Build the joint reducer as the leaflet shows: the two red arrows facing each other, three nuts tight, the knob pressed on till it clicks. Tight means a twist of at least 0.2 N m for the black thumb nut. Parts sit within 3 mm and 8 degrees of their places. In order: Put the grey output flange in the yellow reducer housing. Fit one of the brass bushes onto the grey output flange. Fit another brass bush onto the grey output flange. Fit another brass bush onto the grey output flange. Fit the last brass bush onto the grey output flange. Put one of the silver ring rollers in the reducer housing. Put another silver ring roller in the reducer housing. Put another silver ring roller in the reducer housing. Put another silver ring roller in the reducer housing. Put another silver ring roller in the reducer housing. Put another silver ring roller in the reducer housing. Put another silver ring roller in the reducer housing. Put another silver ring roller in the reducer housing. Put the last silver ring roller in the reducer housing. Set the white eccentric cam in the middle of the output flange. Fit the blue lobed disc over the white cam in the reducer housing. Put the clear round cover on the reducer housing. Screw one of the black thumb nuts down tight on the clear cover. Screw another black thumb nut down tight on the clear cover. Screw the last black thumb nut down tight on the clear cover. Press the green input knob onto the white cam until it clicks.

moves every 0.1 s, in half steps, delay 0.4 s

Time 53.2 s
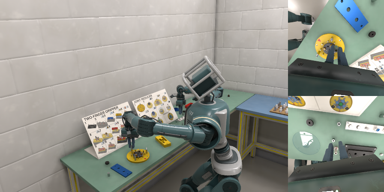C518 R567687700500600500542501591018e640640687 L468689571500600500403500526012e494619500

R572500603e496498504 L500528500
R572500603e488498510 L500518500
R572500605e477496519 L500508500
R570500603e467498529
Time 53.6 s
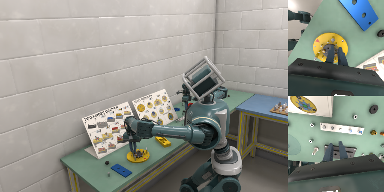C518 R584687723500600499542501591018e647640682 L470699573500600500403500526012e493623503

R566502596502498498500
R557506586
R549514576502500498500
R541522566
